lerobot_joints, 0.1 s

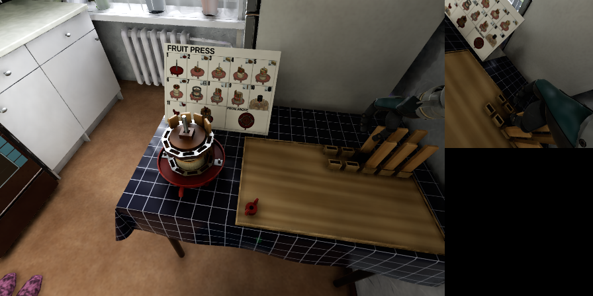R joints 85 80 -84 96 86 -55 5, 552 -394 188, 0 0 -100, 98 22 0, 22, tips 15 28 124, 24 65 125, 7 65 125, -10 40 66, -22 39 60. Torso joints 629. Base. Camera 130 -3 597, 65 3 -76, 4 -100 0
{"j1.pos": 85.3, "j2.pos": 80.1, "j3.pos": -83.7, "j4.pos": 96.5, "j5.pos": 86.2, "j6.pos": -54.6, "j7.pos": 4.6, "grip.pos": 23, "thumb_x.pos": 14.8, "thumb_y.pos": 28.1, "thumb_z.pos": 123.9, "index_x.pos": 23.8, "index_y.pos": 65.0, "index_z.pos": 125.2, "middle_x.pos": 6.7, "middle_y.pos": 65.0, "middle_z.pos": 125.1, "ring_x.pos": -10.2, "ring_y.pos": 40.4, "ring_z.pos": 65.6, "little_x.pos": -21.8, "little_y.pos": 38.6, "little_z.pos": 59.7, "t1.pos": 629.4, "forward.pos": 0.0, "left.pos": 0.0, "turn_left.pos": 0.0}

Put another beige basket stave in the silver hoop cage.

{"j1.pos": 83.9, "j2.pos": 82.4, "j3.pos": -83.3, "j4.pos": 93.6, "j5.pos": 80.6, "j6.pos": -54.5, "j7.pos": 14.0, "grip.pos": 23, "thumb_x.pos": 14.8, "thumb_y.pos": 27.5, "thumb_z.pos": 123.9, "index_x.pos": 23.8, "index_y.pos": 64.8, "index_z.pos": 125.2, "middle_x.pos": 6.7, "middle_y.pos": 64.7, "middle_z.pos": 125.1, "ring_x.pos": -10.3, "ring_y.pos": 40.4, "ring_z.pos": 65.7, "little_x.pos": -21.5, "little_y.pos": 38.6, "little_z.pos": 59.9, "t1.pos": 629.4, "forward.pos": 0.1, "left.pos": 0.0, "turn_left.pos": 0.0}
